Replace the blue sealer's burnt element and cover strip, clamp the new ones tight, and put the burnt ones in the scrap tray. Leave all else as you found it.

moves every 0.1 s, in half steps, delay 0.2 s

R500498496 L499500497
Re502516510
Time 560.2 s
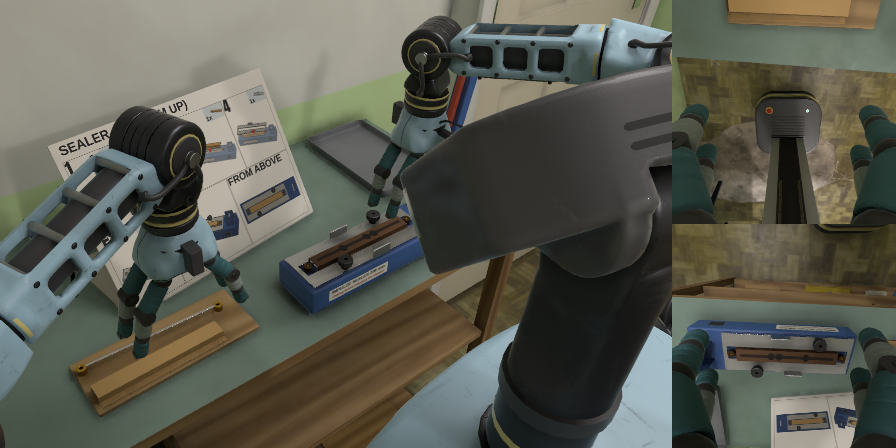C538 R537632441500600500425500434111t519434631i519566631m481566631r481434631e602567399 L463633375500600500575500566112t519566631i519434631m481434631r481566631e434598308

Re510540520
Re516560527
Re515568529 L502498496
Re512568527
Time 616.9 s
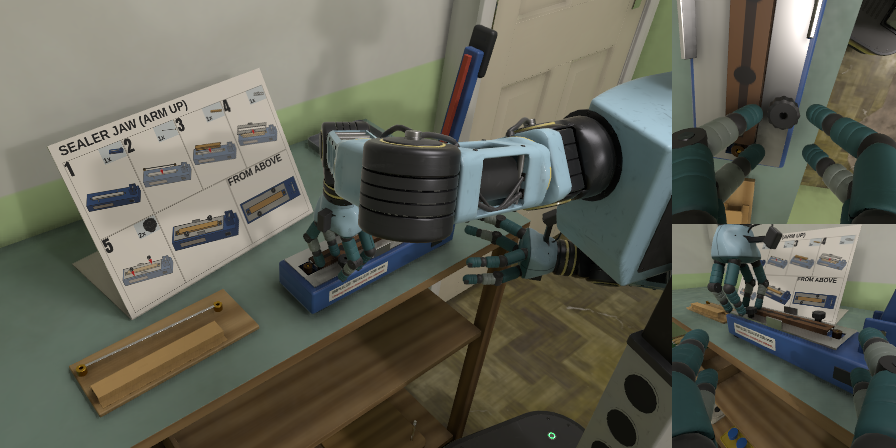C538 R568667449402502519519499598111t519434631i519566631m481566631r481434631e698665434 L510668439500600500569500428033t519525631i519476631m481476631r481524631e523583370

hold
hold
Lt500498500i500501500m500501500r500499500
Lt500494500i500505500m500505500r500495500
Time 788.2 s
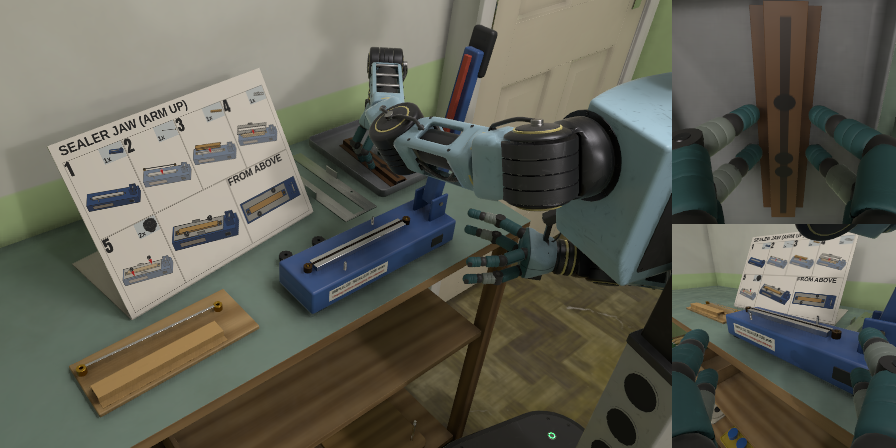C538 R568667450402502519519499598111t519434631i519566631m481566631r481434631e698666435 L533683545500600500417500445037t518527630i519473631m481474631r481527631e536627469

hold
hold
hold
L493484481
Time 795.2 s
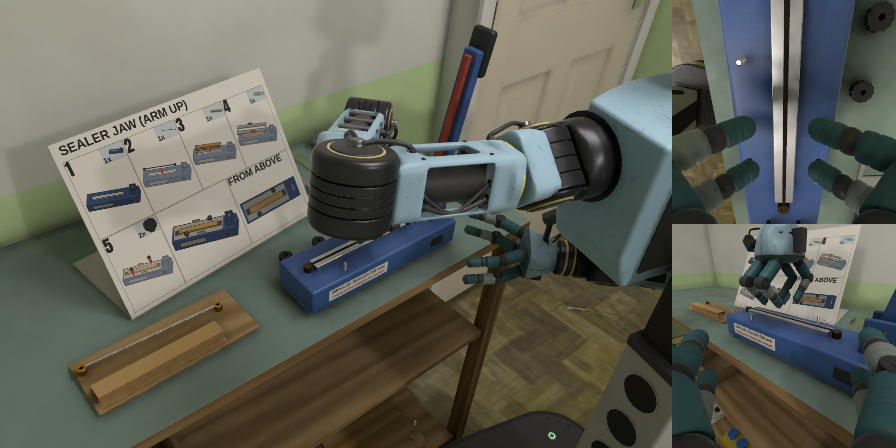C538 R568667449402502519519499598111t519434631i519566631m481566631r481434631e698666435 L520668457500600500439500579030t519522609i519475610m481475610r481525610e511593384

Li500505500m500505500r500495500
Lt500499500i500501500m500501500r500499500
Lt500498499i500504498m500504498r500496498
Lt500499500i500501500m500501500r500499500
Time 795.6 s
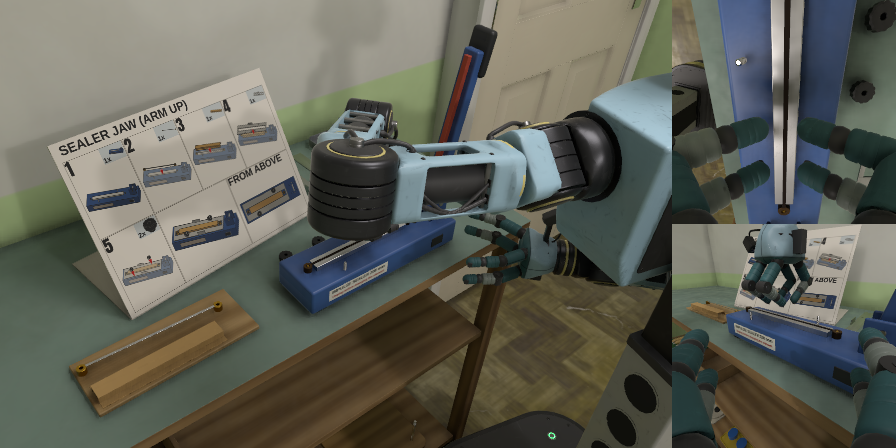C538 R568667449402502519519499598111t519434631i519566631m481566631r481434631e698666435 L520669457500600501439500579017t519516609i519483609m481483609r481517609e511593384

Lt500498499i500503498m500503498r500497498
Lt500501501i500499501m500499501r500501501
Lt500501501i500500501m500500501r500500501
L502504501t500500501i500500501m500500501r500500501
L500514500t500498499i500503499m500503499r500497499
L500522500t500499500i500501500m500501500r500499500
L503526499t500498498i500503498m500503498r500497498
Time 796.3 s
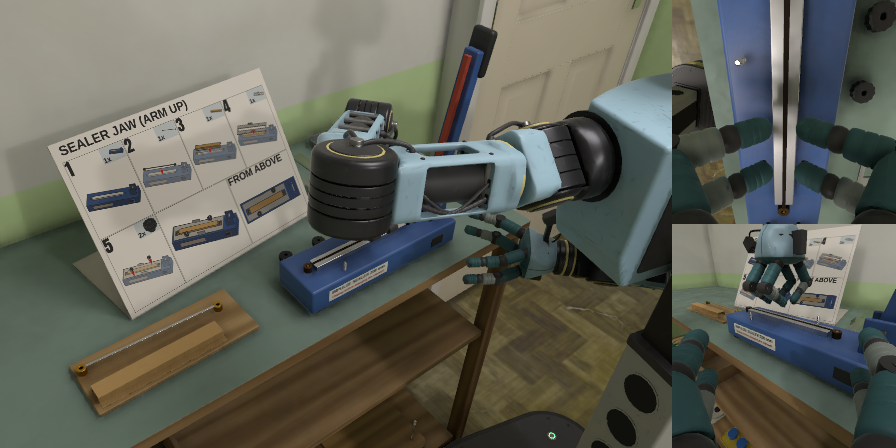C538 R568667449402502519519499598111t519434631i519566631m481566631r481434631e698666435 L520669457500600501439500579014t519515609i519485609m481485609r481515609e511594384

L504524500t500499500i500501500m500501500r500499500
L504516502t500498499i500503499m500503499r500497499
Lt500497499i500505498m500504498r500495498
L502502501t500500501i500500501m500500501r500500501
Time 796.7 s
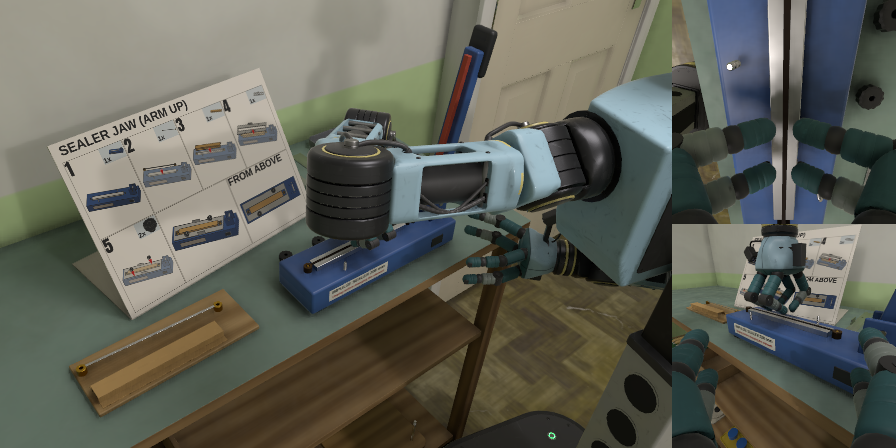C538 R568667449402502519519499598111t519434631i519566631m481566631r481434631e698666435 L520673457500600500439500579010t519513608i519487608m481487608r481513608e510595385

L503500499m500499502
L503500499r500502502
hold
hold
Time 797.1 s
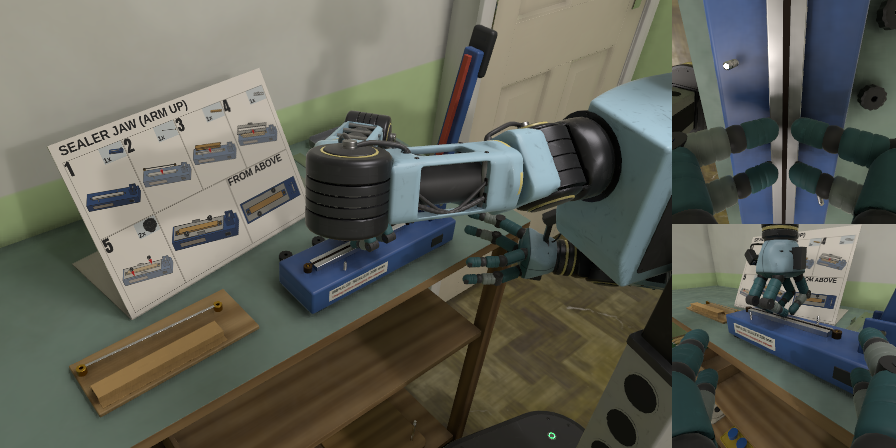C538 R568667449402502519519499598111t519434631i519566631m481566631r481434631e698666435 L520674457500600501439500579008t519512609i519488608m481488608r481512608e510595385

L502500501
L502502501
L502504501
hold
L500502500
hold
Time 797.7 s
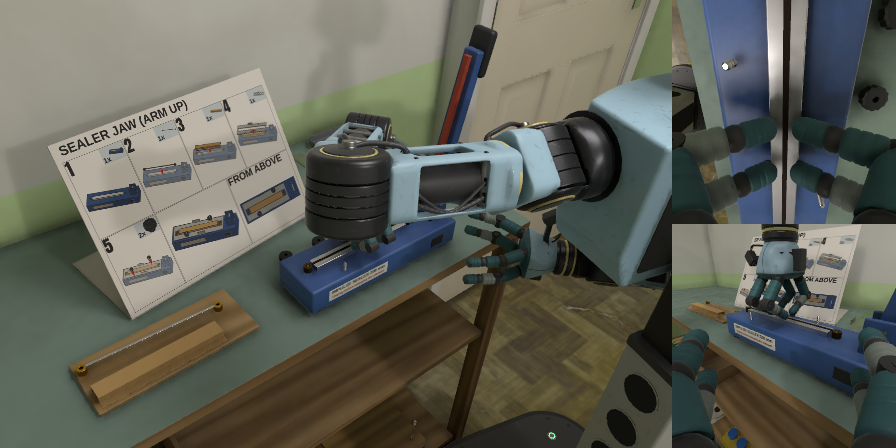C538 R568667449402502519519499598111t519434631i519566631m481566631r481434631e698666435 L520675457500600501439500579009t519513609i519488608m481487609r481512609e510595386

L503502499
L503502499
hold
L502502501
hold
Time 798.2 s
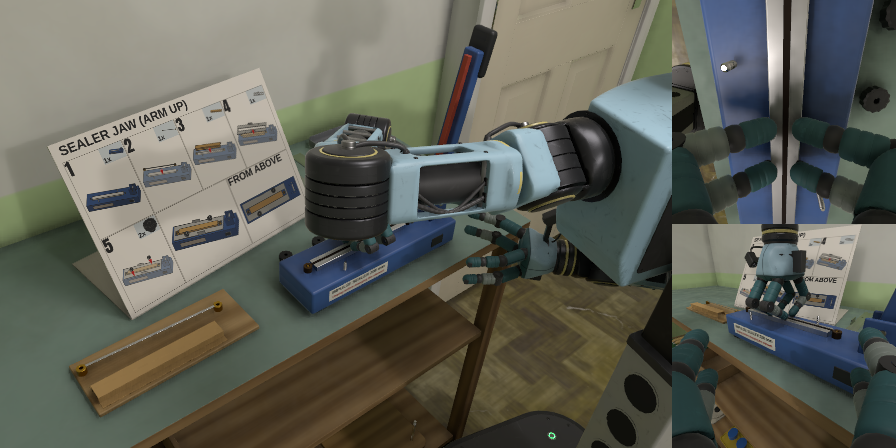C538 R568667449402502519519499598111t519434631i519566631m481566631r481434631e698666435 L520675457500600501439500579009t519513609i519488608m481488609r481512609e510595386

hold
L502500501
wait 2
Lt500495500i500504500m500505500r500495500
hold
Li500504500
Lt500495500i500504500m500505500r500495500
L503502499i500504501
Lt500500501i500501500m500501500r500499500
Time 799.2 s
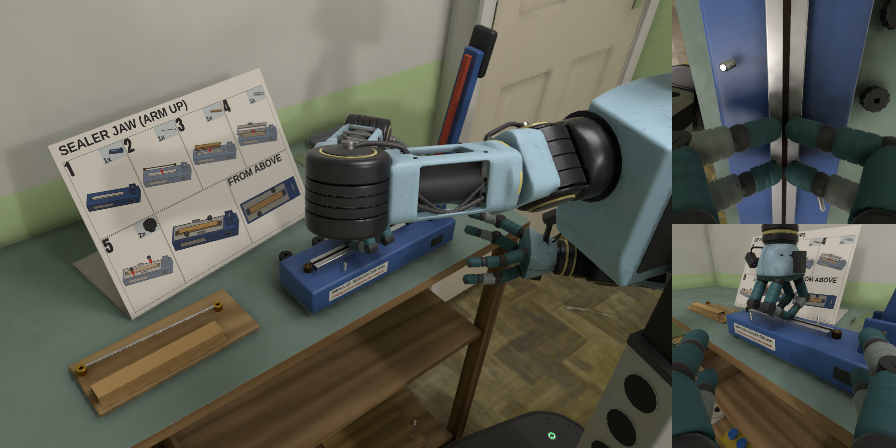C538 R568667449402502519519499598111t519434631i519566631m481566631r481434631e698666435 L520675457500600501439500579001t519508609i519491608m481492609r481508609e510596386

Lt500498499i500504498m500503498r500497498
L502502501t500497497i500505496m500505496r500495496
L500500500t500497498i500505497
Lm500505497r500495497
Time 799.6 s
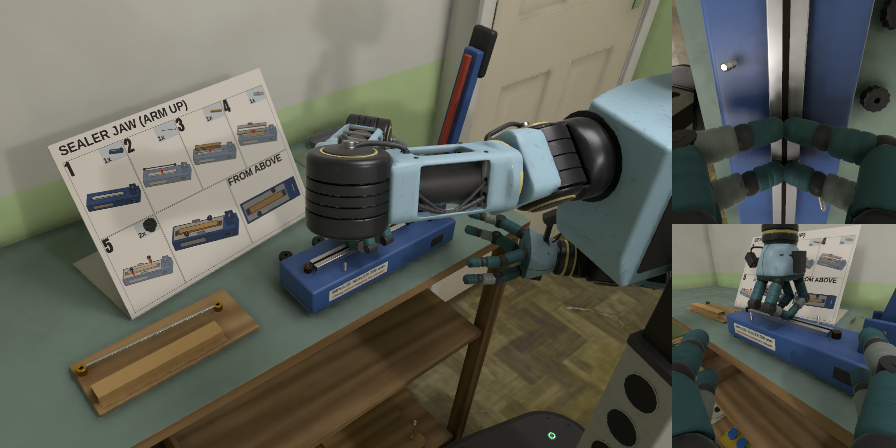C538 R568667449402502519519499598111t519434631i519566631m481566631r481434631e698666435 L520675457500600501439499579000t519506609i519493609m481494609r481506609e510596386

hold
L503500499
hold
hold
Lt500495496i500508494m500508494r500492494
L502502501t500492494i500512490m500513490r500487490
Lt500491492i500513488m500514488r500486488
L502500501
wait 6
L502498501
hold
L503496499
L501494498
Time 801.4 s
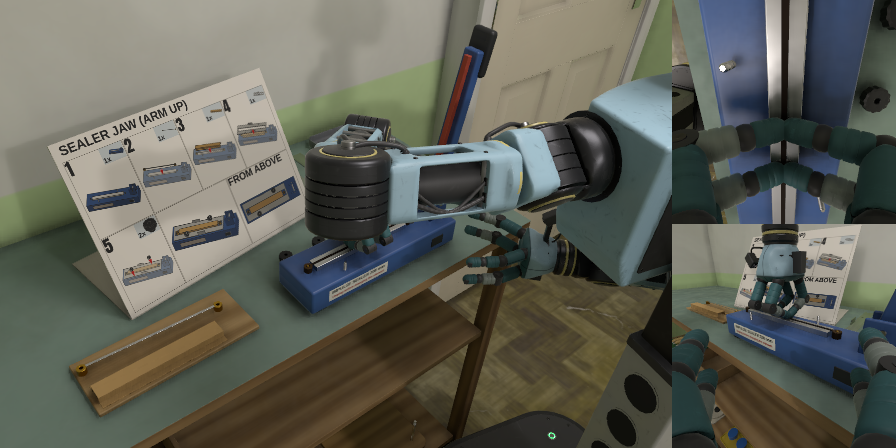C538 R568667449402502519519499598111t519434631i519566631m481566631r481434631e698666435 L520676457500600501439500579000t519506608i519494608m481494608r481505608e510596386

L501492498
L500492500
L502494501
hold
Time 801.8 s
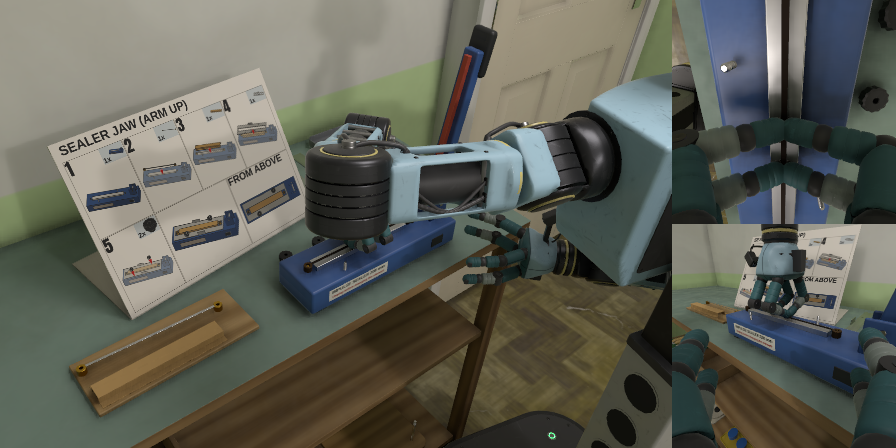C538 R568667449402502519519499598111t519434631i519566631m481566631r481434631e698666435 L519675457500600501439500579000t519506608i519494608m481494608r481505608e510595385

L503498499
L503498499t500491493
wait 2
L503494499
L503488499
L503480499
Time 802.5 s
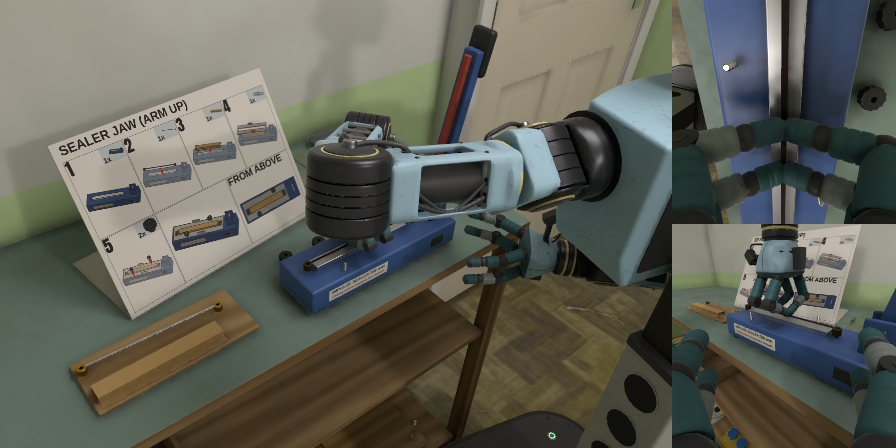C538 R568667449402502519519499598111t519434631i519566631m481566631r481434631e698666435 L519674457500600501439500579000t519505608i519494608m481494608r481505608e510595385

L502476501
L502474501
L501472503
L502470501
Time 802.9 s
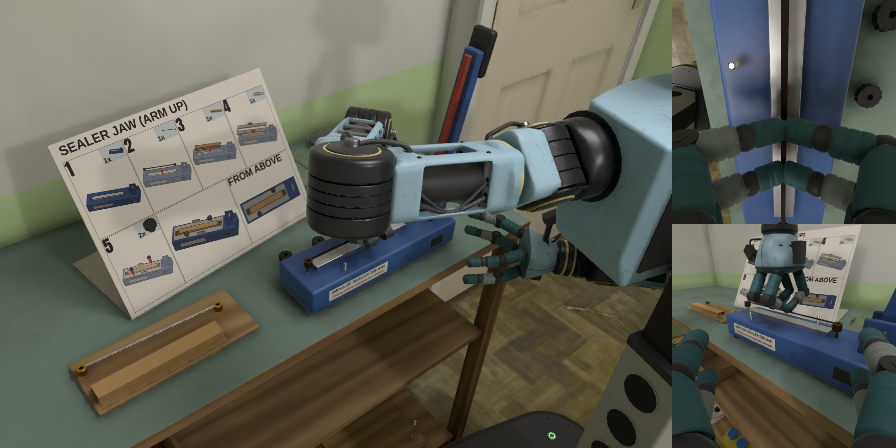C538 R568667449402502519519499598111t519434631i519566631m481566631r481434631e698666435 L520672457500600501439500579000t519505608i519494608m481494608r481505608e511594385

L503470499
L503474499
L503478499
hold
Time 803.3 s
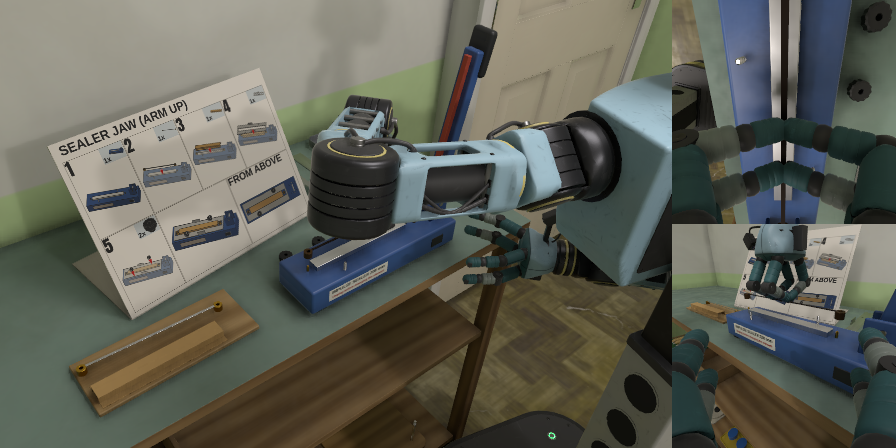C538 R568667449402502519519499598111t519434631i519566631m481566631r481434631e698666435 L519667457500600501439499579000t519505608i519494608m481494608r481505608e511593384

hold
hold
hold
L490498517498494499500
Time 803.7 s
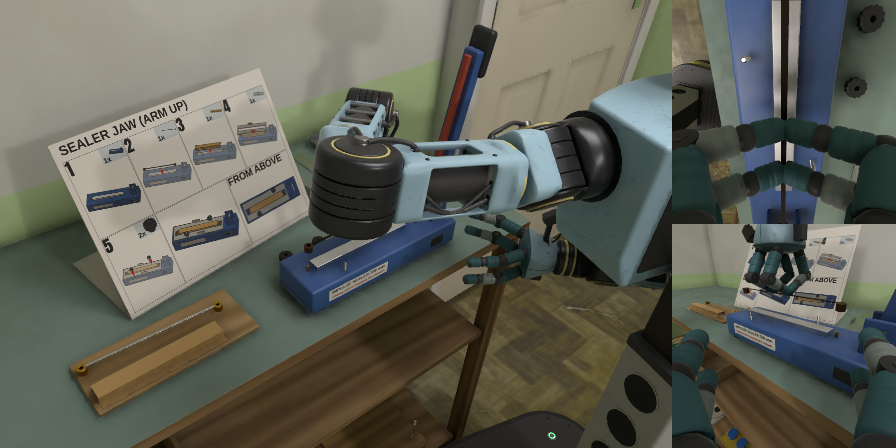C538 R568667449402502519519499598111t519434631i519566631m481566631r481434631e698666435 L520664457500600501439499579000t519505608i519494608m481494608r481505608e512592383

L480498535498490499500
L471496548498486499500
L470496550500484500500
L474496547499482502500
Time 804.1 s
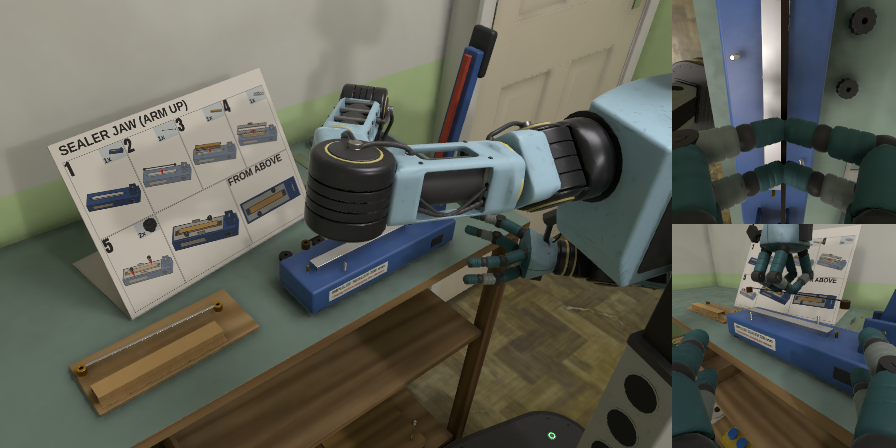C538 R568667449402502519519499598111t519434631i519566631m481566631r481434631e698666435 L517664461501600500436501577000t519505608i519494608m481494608r481505608e510595385

L477496545501482503500
L481498542501478503500
L484498539501474503500
L488500536500470500500
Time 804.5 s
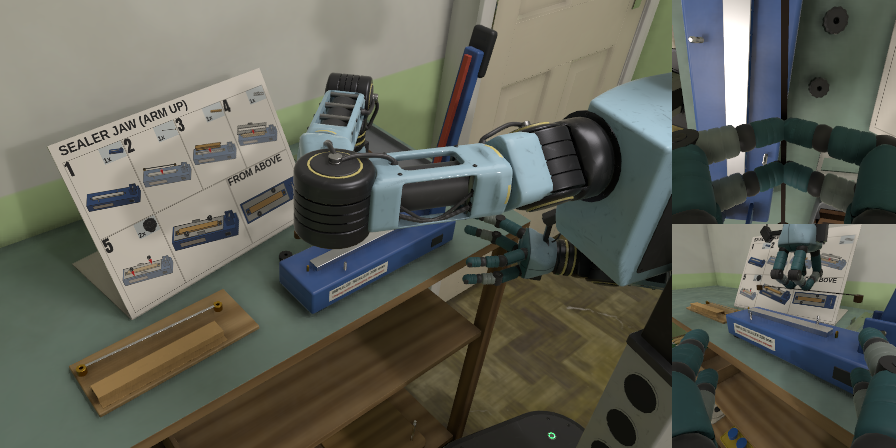C538 R568667449402502519519499598111t519434631i519566631m481566631r481434631e698666435 L512664469501600499428501570000t519505608i519494608m481494608r481505608e507603393

L493500534500468500500
L496500533500466500500
L498500532501466503500
L498500532501466503500
